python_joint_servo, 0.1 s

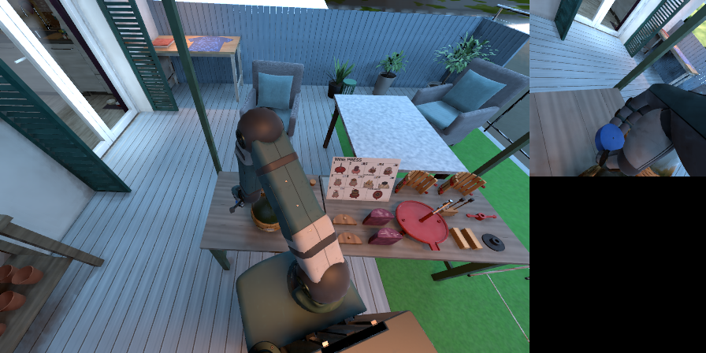R joints -14 45 127 -30 0, 506 130 1000, 0 0 -100, 97 25 0, 34, tips 16 21 124, 21 71 125, 4 69 125. Torso joints 858. Base. Head -17 52. Camera 12 151 1804, 59 -18 -78, -29 -96 0
arm.servo_j([-0.250, 0.788, 2.222, -0.516, 0.003])
arm.gripper.move(0.034)
arm.move_thumb(0.016, 0.021, 0.124)
arm.move_index(0.021, 0.071, 0.125)
arm.move_middle(0.004, 0.069, 0.125)
torso.move(0.858)
base.move(0.000, 0.000, 0.000)
head.move(-0.299, 0.902)

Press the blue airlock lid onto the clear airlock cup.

arm.servo_j([-0.229, 0.664, 2.272, -0.443, 0.002])
arm.gripper.move(0.019)
arm.move_thumb(0.017, 0.030, 0.123)
arm.move_index(0.021, 0.065, 0.124)
arm.move_middle(0.004, 0.067, 0.125)
head.move(-0.298, 0.901)
